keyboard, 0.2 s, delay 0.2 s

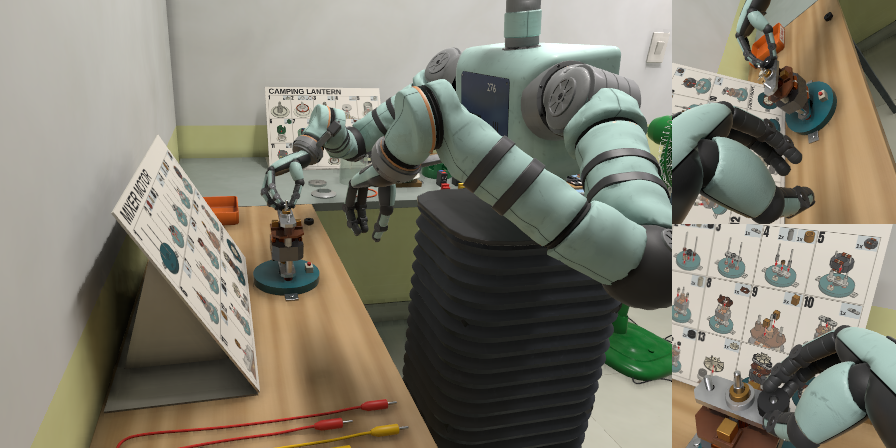R -86 305 888, 12 75 -65, -98 0 -19, 13, tips 7 27 103, 21 49 104, 5 56 105. L 56 264 660, 0 100 0, 65 0 -76, 20, tips 13 -23 104, 21 -56 106, 6 -56 106. Base. Camera 452, 1 36 93, 100 -4 0

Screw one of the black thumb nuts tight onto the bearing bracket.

R> r1 s1 e13 x13 thumb 1 0 0 middle 0 -2 -1
